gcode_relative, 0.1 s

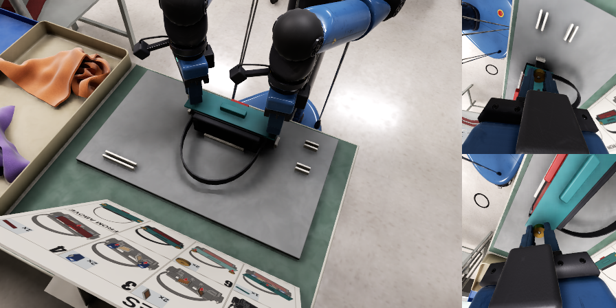R 466 -35 84, 0 0 -100, 60 80 0, 22. L 431 157 85, 1 0 -100, 95 32 1, 22. Base. Camera 825 291 632, -44 -27 -86, -56 83 3

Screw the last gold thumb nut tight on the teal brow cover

T1 G91 G1 X0.0 Y0.0 Z0.0 A0.0 B0.0 C-12.1 S12.3
T2 G91 G1 X0.6 Y-0.3 Z-0.1 A0.5 B-0.1 C-12.1 S12.3
